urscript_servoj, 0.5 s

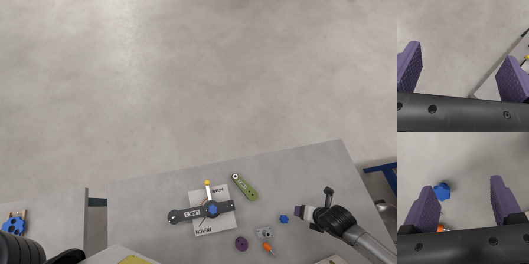R joints 32 67 -84 104 -132 49 48, 322 -400 98, 7 0 -100, 6 -100 0, 64. L joints 71 118 -25 126 -58 69 -7, 283 450 787, 76 -19 -62, -40 -89 -21, 94. Torso joints 625. Base. Head 20 69. Camera 213 19 898, 34 12 -93, 34 -94 0
servoj([0.5585, 1.1781, -1.4652, 1.8139, -2.3122, 0.8516, 0.8434]) # right
rq_move(82) # right
servoj([1.2305, 2.0679, -0.4410, 2.1916, -1.0156, 1.2048, -0.1176]) # left
rq_move(0) # left
set_torso([0.625])
set_base([0.000, 0.000, 0.0000])
set_head([0.3516, 1.2003])

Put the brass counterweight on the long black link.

servoj([0.6537, 1.1757, -1.5626, 1.4083, -1.8533, 0.6088, -0.1005]) # right
servoj([1.2267, 2.0667, -0.4346, 2.1882, -1.0147, 1.2078, -0.1171]) # left
set_torso([0.624])
set_base([0.000, 0.000, 0.0003])
